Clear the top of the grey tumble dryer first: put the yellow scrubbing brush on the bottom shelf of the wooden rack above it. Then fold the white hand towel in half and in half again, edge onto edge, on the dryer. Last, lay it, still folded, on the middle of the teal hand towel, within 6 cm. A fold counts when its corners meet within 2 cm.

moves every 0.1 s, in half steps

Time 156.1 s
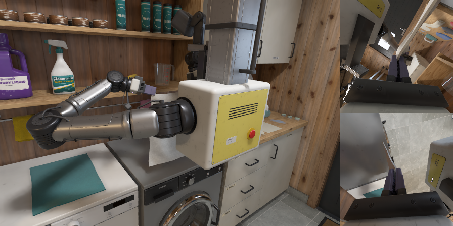C517 R541551513516596477554472421003e608517556 L487544475595525518474533591003e406562401

hold
hold
hold
hold
hold
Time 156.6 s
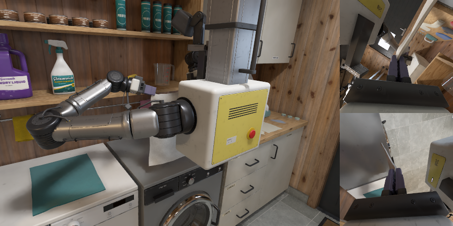C517 R541551513516596477554472421003e608517556 L487544475595525518474533591003e406562401

hold
hold
hold
hold
hold
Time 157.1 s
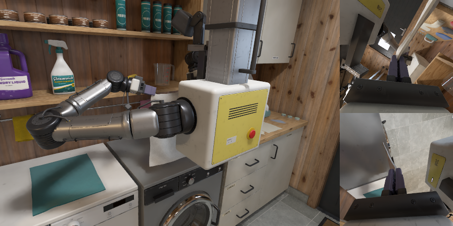C517 R541551513516596477554472421003e608517556 L487544475595525518474533591003e406562401

hold
hold
hold
hold
hold
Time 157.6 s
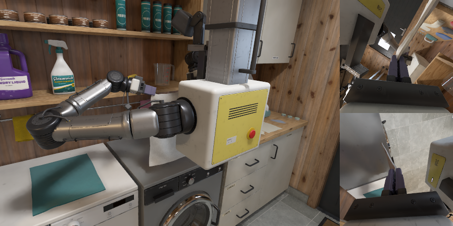C517 R541551513516596477554472421003e608517556 L487544475595525518474533591003e406562401

hold
hold
hold
hold
hold
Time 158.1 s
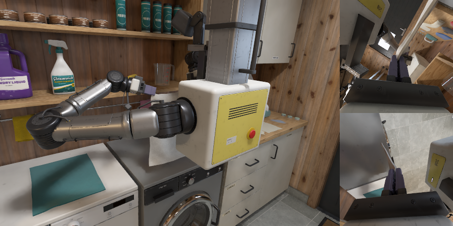C517 R541551513516596477554472421003e608517556 L487544475595525518474533591003e406562401

hold
hold
R507512492 L506512489498502499500
R513528482497500497500 L512528481
R517552479493500495500e504520506 L514552480494500498500
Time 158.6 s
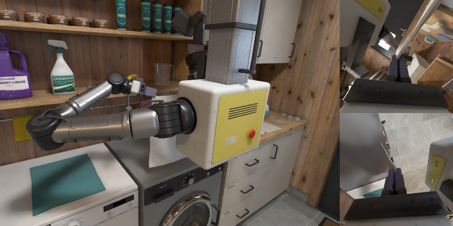C517 R543554511516596476554471421003e608518557 L489547473595525517475533591003e406563399

R512572485491500495500e502532511 L510570485493500495500
R499580508491500495500e494546517 L496580505495502496500
R482580530491500495500e487550518 L479582526494500498500
R470578544496500499500 L471580543
R468576550504500501500 L466576549497496501500
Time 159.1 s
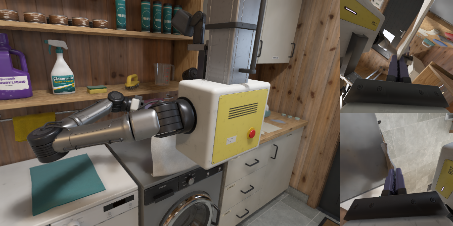C517 R540575515520593470553464423003e606530561 L486568477596522516476538589003e408573396

R467572554509500505500 L465572553497494503500
R464570557512500507500 L462570554497494503500
R460568560512498507500 L461568558499496504500e506524530
R460566560512498509500e479524505 L460566560499494504500e506520534
R460564562515500510500 L460564560500494506500
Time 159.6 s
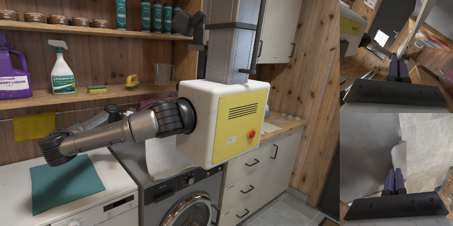C517 R530595530515596478555474421003e601540563 L475587492595524521471539587003e410581404

R459562564519500512500 L460564560502496507500
R458562565522500515500 L458564561502496507500
R458560565524500516500 L457562563502494507500
R458560565524500516500 L459560564501494509500
R457558567522500515500 L456560565503496510500
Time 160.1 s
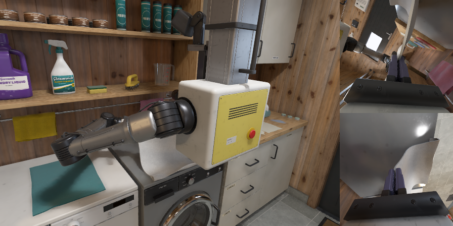C517 R520611545504600494557493418003e595548564 L465603507592529525465536587003e414588416

R454554570520500514500e474522501 L455556568505496510500
R453550572519500512500e470520501 L455552568505496510500
R453546574517500511500e467524498 L452548572507496511500e523504564
R450544575515500510500e463526497 L449544573508496512500e528500568
R449542577514500509500 L451542573510496512500e532498574
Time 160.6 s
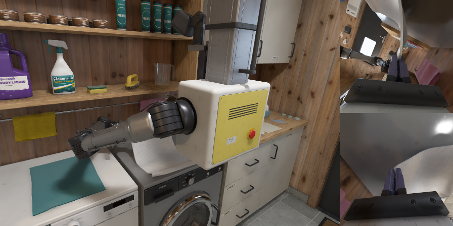C517 R505627565492599511556513418003e586555563 L451619528589536529460528587003e420591434

R457536567514500509500 L456536565511496515500
R488506519515502510500 L487508518518498520500
R522476470517502511500 L519480467525498524500
R541470436517500511500 L539472431524498526500
R547476428515500510500 L547476421522500526500
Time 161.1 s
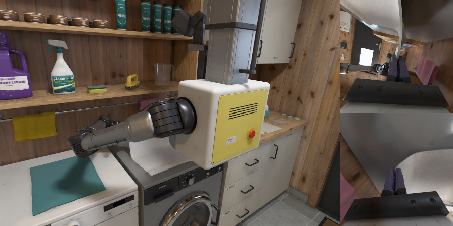C517 R505628566483596524554529421003e589555564 L451621529580546538455504589003e418590430

R551484427514500508500 L549484422521500525500
R552492425514500508500 L551494421517500523500
R552504424514502508500e530510499 L552504419515500523500e478476423
R552514424514502508500e524520498 L550516418514498525500
R549524427512500507500e518530498 L547526421513498522500
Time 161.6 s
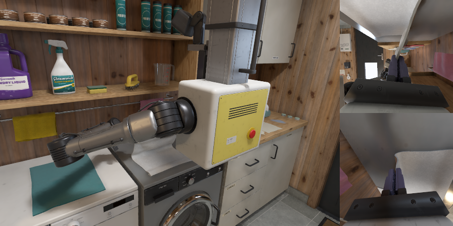C517 R519627545475590536551543426003e599558564 L465621508567557547456480588003e412585408

R547532432511500506500e508542495 L545534425510498519500
R542534441511502506500e502546494 L542536435508498518500
R535532451509502504500e498542495 L534532444507498515500
R527526463507500503500e496534494 L524524458504498512500
R520518475 L516518470503498510500
